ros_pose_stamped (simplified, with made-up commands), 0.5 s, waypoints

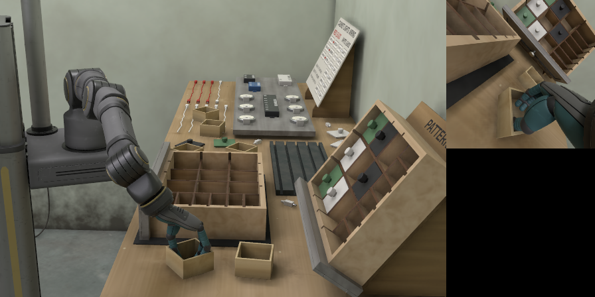R 178 -602 23, 1 -1 -100, 92 -39 1, 24, tips 13 22 104, 17 58 106, 4 59 105. Base. Camera -85 -1601 593, 30 90 -32, 95 -31 1
pose: {position: {x: 0.1776, y: -0.6016, z: 0.0229}, orientation: {x: 0.834, y: 0.552, z: 0.001, w: 0.005}}
gripper: {position: 0.0236}
thumb: {thumb_x: 0.0131, thumb_y: 0.0221, thumb_z: 0.1042}
index: {index_x: 0.0174, index_y: 0.0579, index_z: 0.1055}
middle: {middle_x: 0.0037, middle_y: 0.0587, middle_z: 0.1055}
base: {forward: 0.0000, left: 0.0000, turn_left: 0.000}

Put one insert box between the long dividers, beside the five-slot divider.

pose: {position: {x: 0.1767, y: -0.6019, z: 0.0454}, orientation: {x: 0.834, y: 0.552, z: 0.000, w: 0.004}}
gripper: {position: 0.0446}
thumb: {thumb_x: 0.0112, thumb_y: 0.0066, thumb_z: 0.1050}
index: {index_x: 0.0196, index_y: 0.0656, index_z: 0.1056}
middle: {middle_x: 0.0023, middle_y: 0.0632, middle_z: 0.1057}
